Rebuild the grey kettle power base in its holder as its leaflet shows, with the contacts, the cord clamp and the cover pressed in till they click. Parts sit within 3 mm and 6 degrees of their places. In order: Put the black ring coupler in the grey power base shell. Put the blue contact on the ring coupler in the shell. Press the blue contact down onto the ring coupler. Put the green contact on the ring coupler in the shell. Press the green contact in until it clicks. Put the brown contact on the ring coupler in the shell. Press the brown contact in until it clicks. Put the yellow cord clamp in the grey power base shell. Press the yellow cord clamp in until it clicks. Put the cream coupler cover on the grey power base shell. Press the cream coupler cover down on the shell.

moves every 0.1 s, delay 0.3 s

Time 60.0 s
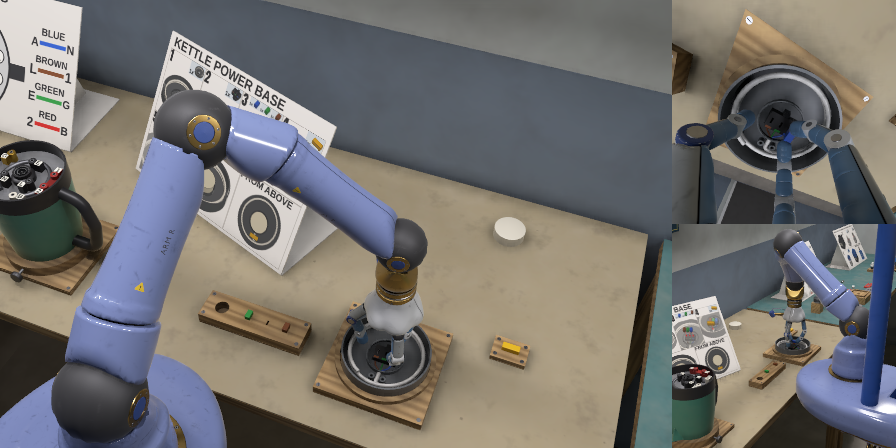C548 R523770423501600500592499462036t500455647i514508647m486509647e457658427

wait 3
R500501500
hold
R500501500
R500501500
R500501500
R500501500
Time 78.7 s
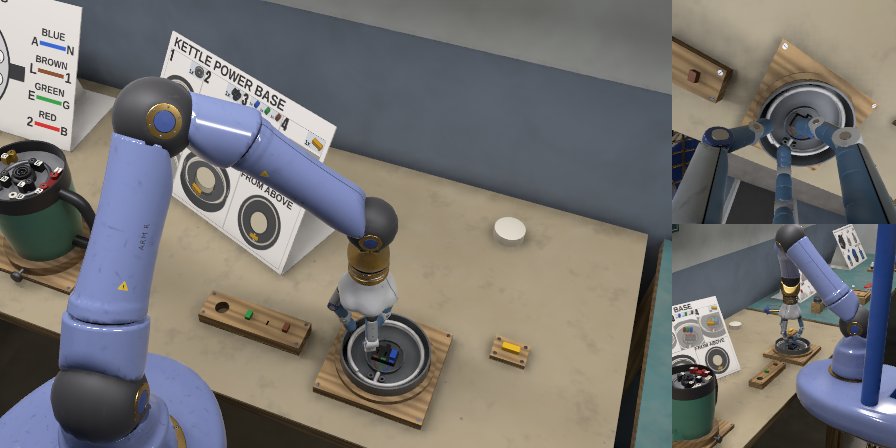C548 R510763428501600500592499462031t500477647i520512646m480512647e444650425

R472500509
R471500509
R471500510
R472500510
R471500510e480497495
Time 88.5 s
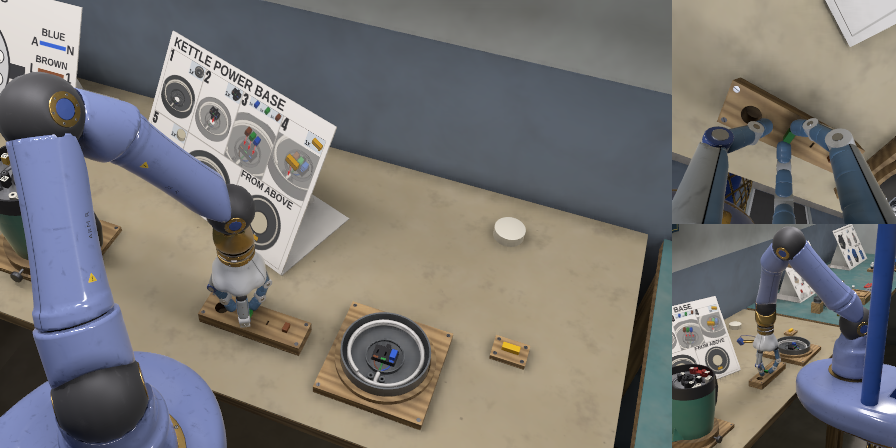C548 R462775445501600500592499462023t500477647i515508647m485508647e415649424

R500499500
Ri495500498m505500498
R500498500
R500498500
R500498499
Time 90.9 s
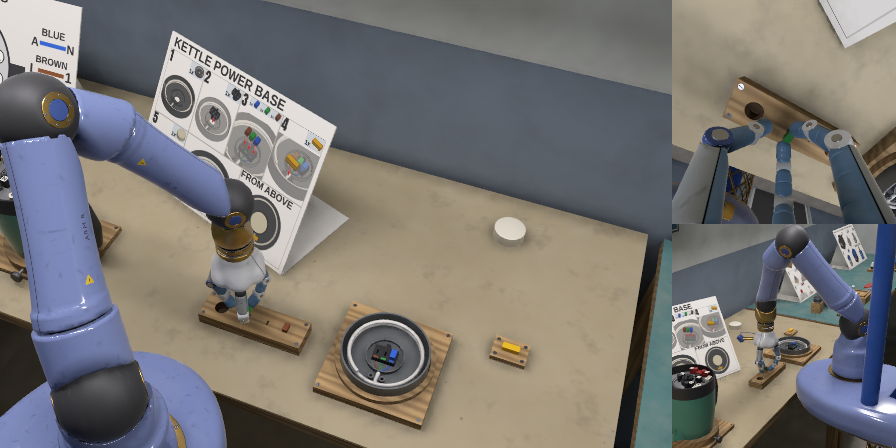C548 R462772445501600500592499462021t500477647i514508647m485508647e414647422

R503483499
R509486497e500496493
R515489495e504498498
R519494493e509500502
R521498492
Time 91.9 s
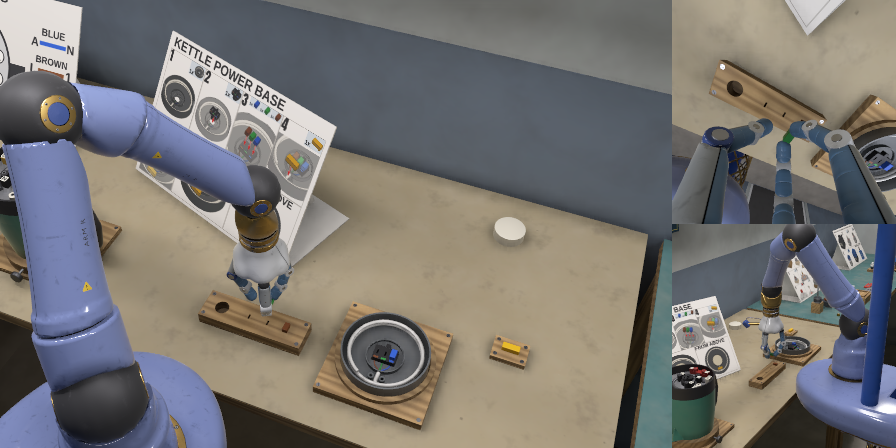C548 R475762441501600500592500462021t500477647i514508647m485508647e420644418

R529499490
R528500490
R529500490e519507508
R529500490e519507508
R528500490e519507506
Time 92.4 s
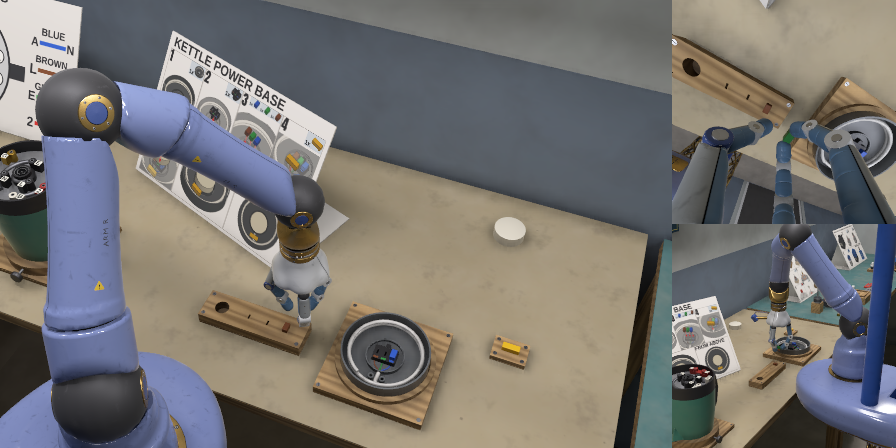C548 R489762436500600500592500462021t500477647i514508647m485508647e429645420

R527499491
R525499492
R524499492
R522500492
R521501492
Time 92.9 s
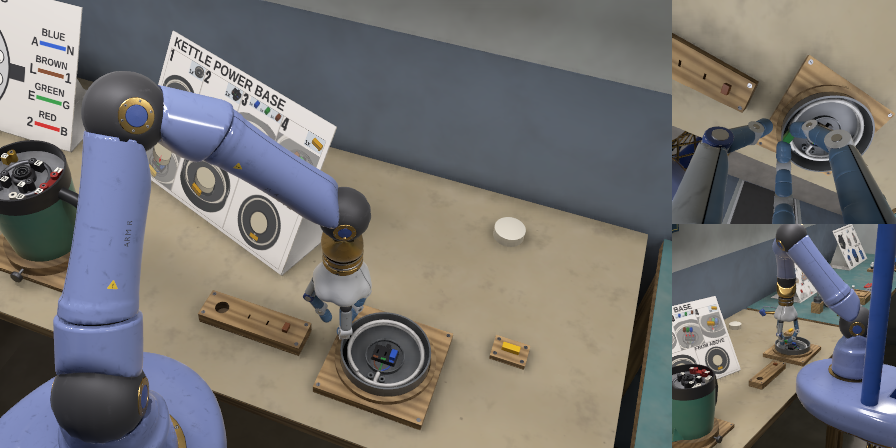C548 R506762429500600500592500462021t500477647i514508647m485508647e442649424

R520502494
R516507495
R511512496
R505515498
R501514499
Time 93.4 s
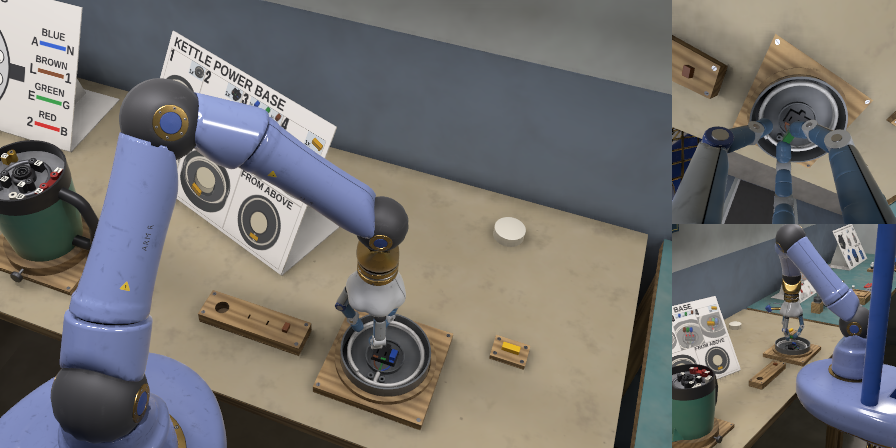C548 R518762425500600500592500462021t500477647i514508647m485508647e451653425

R500509500
hold
hold
hold
hold
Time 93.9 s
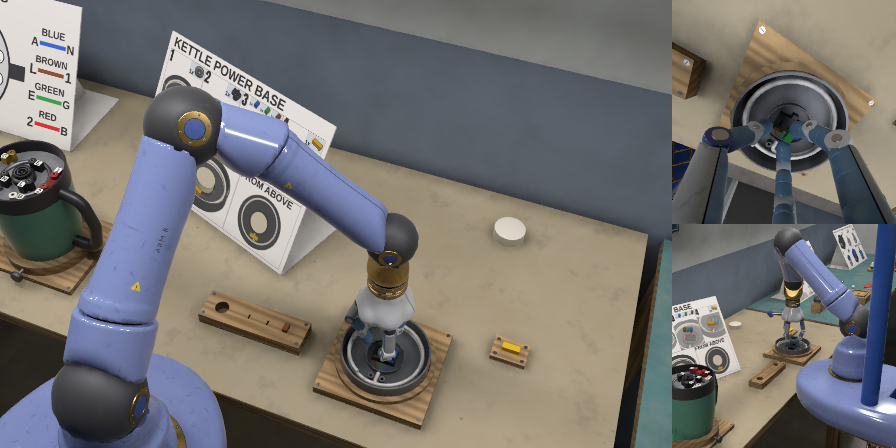C548 R520769424501600500592499462021t500477647i514508647m485508647e455656427

R500500500
R500501500
R500502500
R500502500
R500502500
hold
R500501500
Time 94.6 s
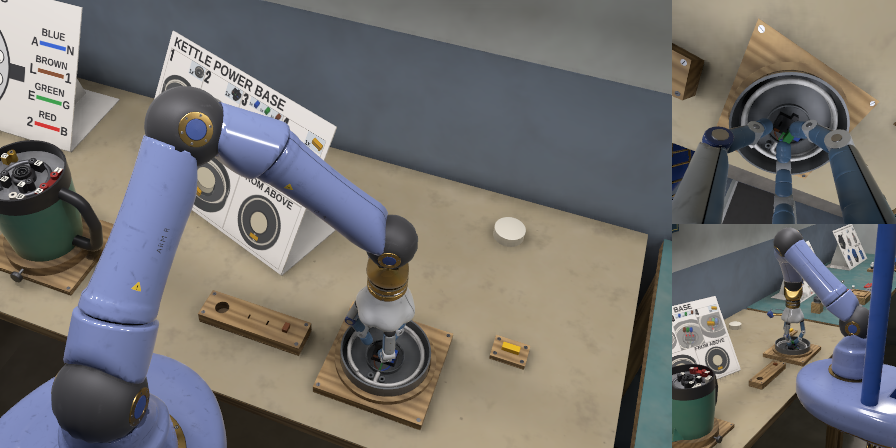C548 R520770424501600500592499462021t500477647i514508647m485508647e455656427

hold
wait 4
R499500501
hold
R500500500
hold
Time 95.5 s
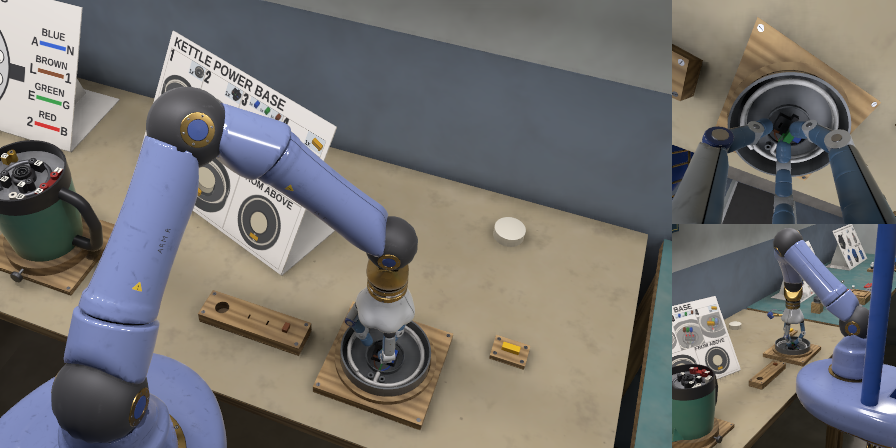C548 R520770424501600500592499462021t500477647i514508647m485508647e455657427

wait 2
R500500500
R500501500
R500502499
hold
R500501500
hold
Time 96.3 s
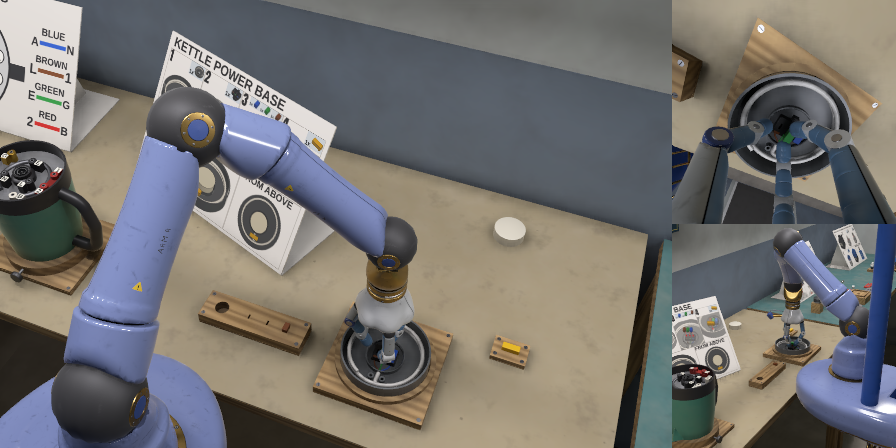C548 R520771424501600500592499462021t500477647i514508647m485508647e456657427

hold
R500500500
hold
hold
hold
R500500500
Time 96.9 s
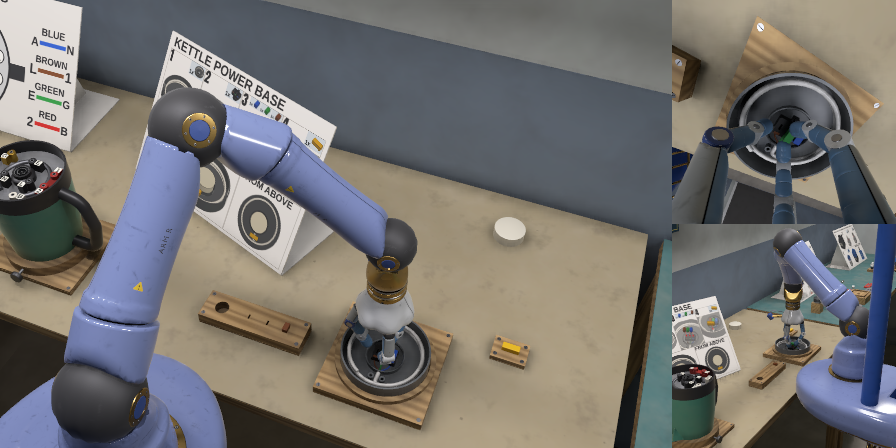C548 R520771424501600500592499462021t500477647i514508647m485508647e456657427

R500501500
hold
R500501500
R500502500
R500502500
R500501500
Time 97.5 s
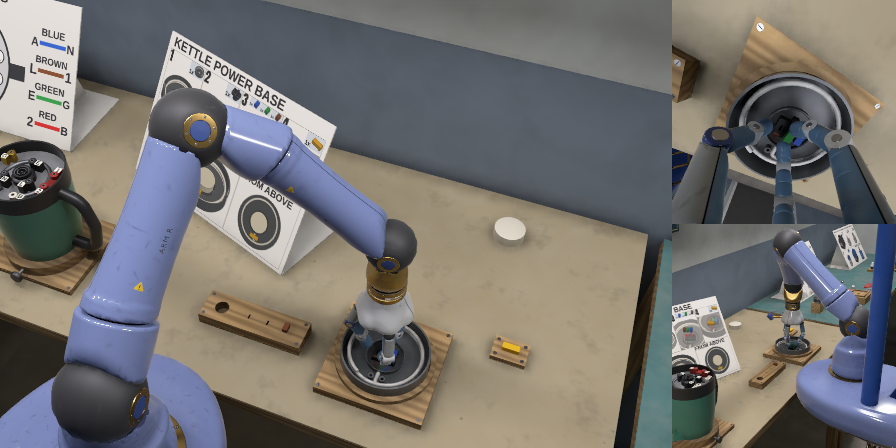C548 R520772424501600500592499462021t500477647i514508647m485508647e456657427

R500501500
hold
hold
hold
hold
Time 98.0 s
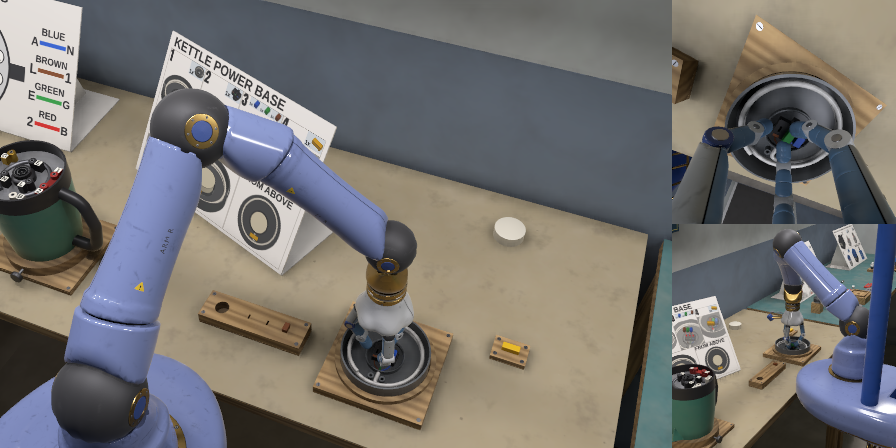C548 R520773424501600500592499462021t500477647i514508647m485508647e456658427

hold
Ri502501500m498501500
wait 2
Ri502501500m498501500
hold
Rm498501500
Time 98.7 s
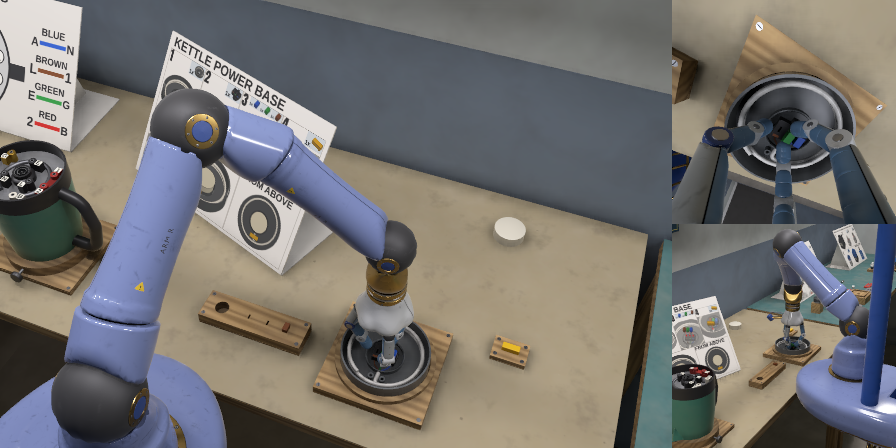C548 R520773424501600500592499462024t500477647i515509647m484509647e456658427

Ri502501500m498501500
Rm498502500
Ri502501500
Ri502501500
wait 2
R501499500
R501497500
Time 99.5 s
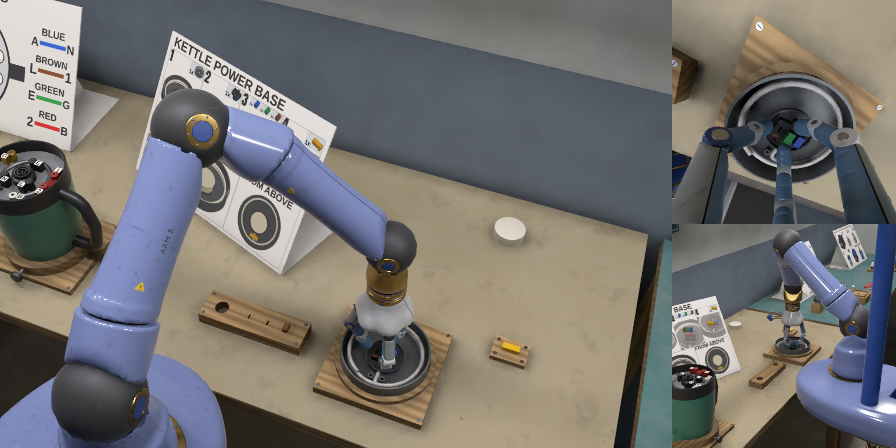C548 R520773424501600500592499462030t500477647i519511647m480511647e456658427

R500496499e497500501
R499495500
R500495500
R502495499
R503496499
R502498500
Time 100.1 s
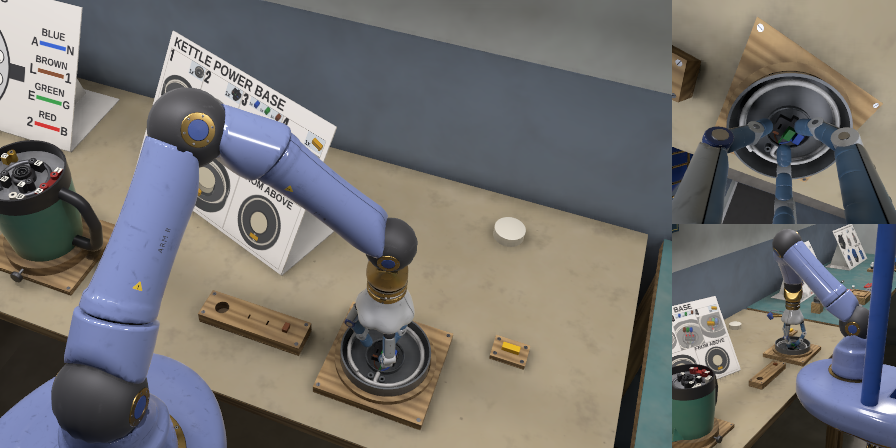C548 R520770424501600500592499462030t500477647i519512647m480511647e455657427

R501499500
R501499500
hold
hold
hold
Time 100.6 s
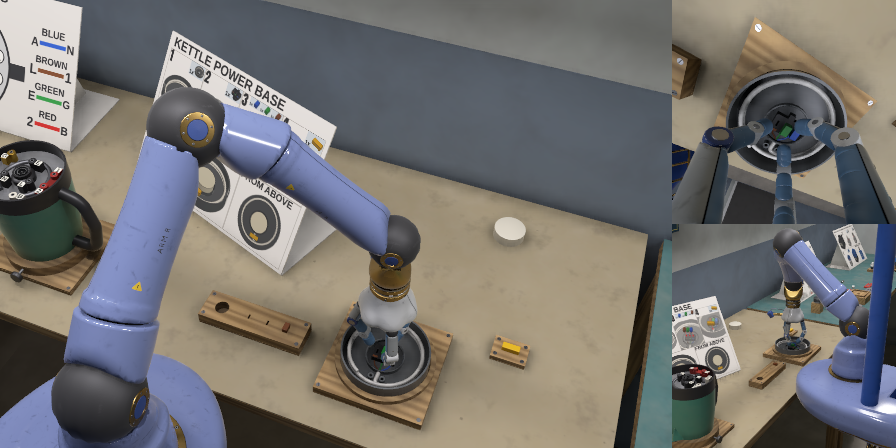C548 R521769424501600500592499462030t500477647i519512647m480511647e455657427

Rt500505500i495497500m505497500
hold
Rt500506500m505497500
Rt500505500i495497500m505497500
Rt500505500i495497500m505497500
Rt500505500i495497500m505497500
Rt500505500i495497500m506497500
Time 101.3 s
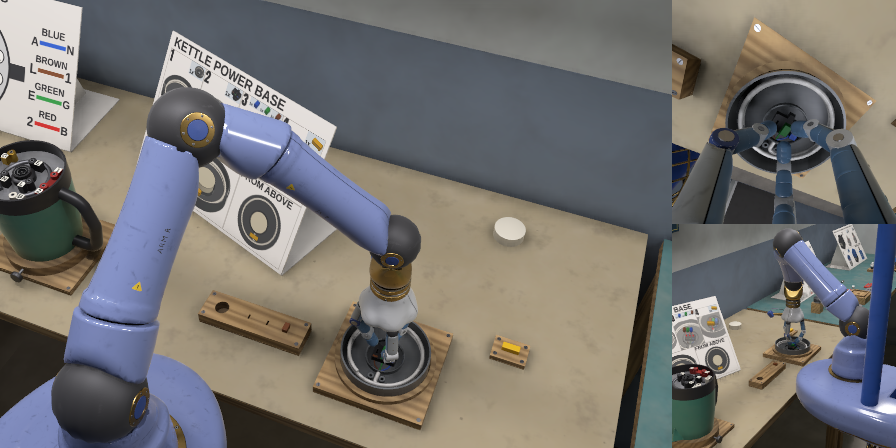C548 R521769424501600500592499462019t500482647i515509647m485509647e455657427

Rt500505500i495497500m506497500
Rt500505499i495497499m506497499
Rt500506500i495497499m505497499
Rt500501499i498498498m503498498
Rt500504498i494496497m507496496
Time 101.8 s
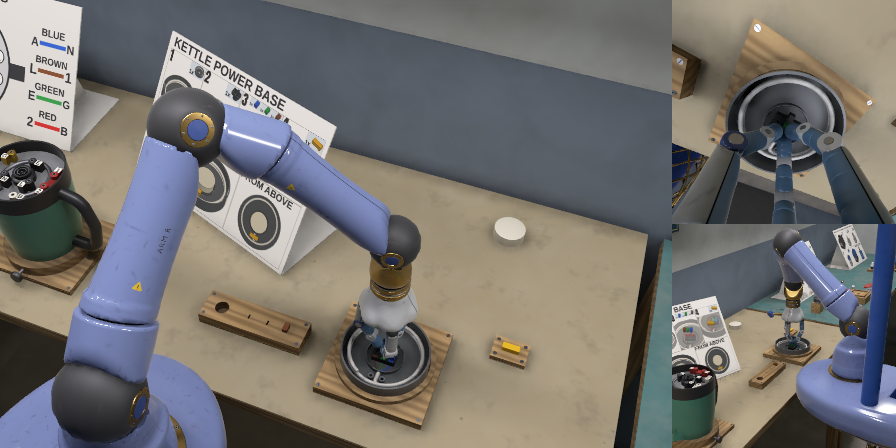C548 R521769424501600500592499462001t500491647i507504647m493504648e455657427

Rt500505497i493496496
Rt500505498m507496497
hold
R500501500i494497497
hold
R500502500
R500503500
R500503500
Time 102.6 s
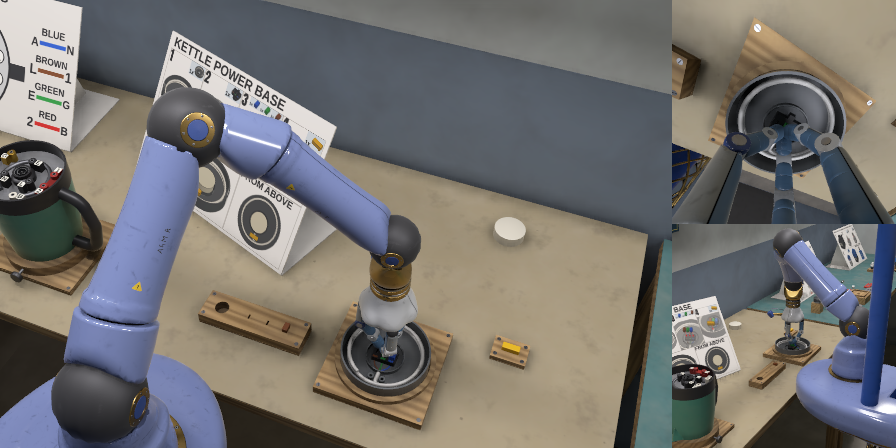C548 R521770424501600500592499462000t500492647i507503647m494503648e456657427

R500504500
R500505500
R500506500t500504498i494497497m506497497
R499507501
R499508501
Rt500504498m505498497
